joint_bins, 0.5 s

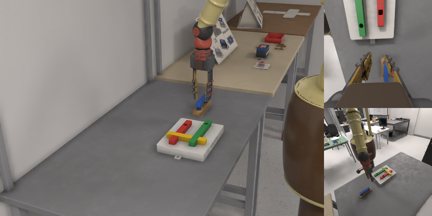R joints 22 34 31 84 1 30 -113, 582 -220 123, 0 1 -100, 100 1 0, 43. Torso joints 419. Base. Camera 36 1302 811, 39 -82 -42, -91 -42 -3

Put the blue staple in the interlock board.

148 156 115 93 128 147 109 82 128 128 128 128
